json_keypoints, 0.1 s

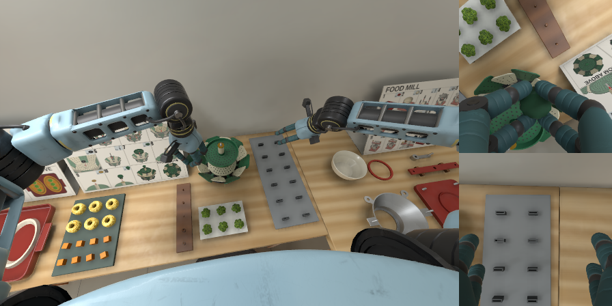R 495 -319 174, 42 1 -91, 4 -100 0, 112, tips 18 -66 131, 19 65 131, -19 65 132, -19 -65 131. L 423 61 223, -2 0 -100, 54 84 -1, 2, tips 19 7 129, 19 -11 130, -19 -7 129, -19 10 130. Base. Head -9 57. Camera 123 -12 697, 53 -8 -84, -15 -99 0
{"right": {"points": [443.9, -321.1, 282.8, 492.1, -253.5, 174.0, 497.4, -385.1, 174.3], "thumb": [18.4, -66.0, 131.2], "index": [18.6, 65.4, 131.3], "middle": [-18.6, 65.5, 131.6], "ring": [-18.6, -65.5, 131.2]}, "left": {"points": [424.8, 60.5, 343.3, 428.7, 69.8, 223.3, 417.0, 51.8, 223.4], "thumb": [19.4, 6.6, 129.3], "index": [18.6, -11.1, 129.6], "middle": [-18.6, -6.8, 129.2], "ring": [-18.6, 10.1, 129.9]}, "base": [0.0, 0.0, 0.000], "head": [-0.152, 0.998]}

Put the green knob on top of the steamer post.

{"right": {"points": [443.9, -321.2, 282.7, 492.1, -253.7, 173.8, 497.5, -385.3, 174.2], "thumb": [18.4, -65.6, 131.2], "index": [18.6, 66.0, 131.7], "middle": [-18.6, 65.9, 131.4], "ring": [-18.6, -65.9, 131.6]}, "left": {"points": [439.3, 40.0, 350.7, 441.3, 48.2, 230.6, 434.2, 29.5, 230.9], "thumb": [18.4, 1.6, 127.0], "index": [18.6, 0.2, 124.7], "middle": [-18.6, 3.6, 124.3], "ring": [-18.6, -2.6, 124.1]}, "base": [-0.1, 0.2, 0.000], "head": [-0.150, 0.998]}
